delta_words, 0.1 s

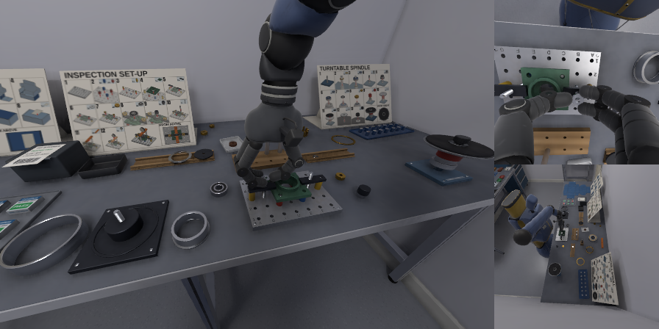R 43 249 298, -5 100 -1, -98 -6 -21, 9, tips 0 -18 159, 15 13 160, -15 13 160. Base. Head -3 34. Camera 316, 0 56 83, 100 0 0

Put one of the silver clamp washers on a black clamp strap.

R down 2 close 9t500502499i500499499m500498499 B500500500
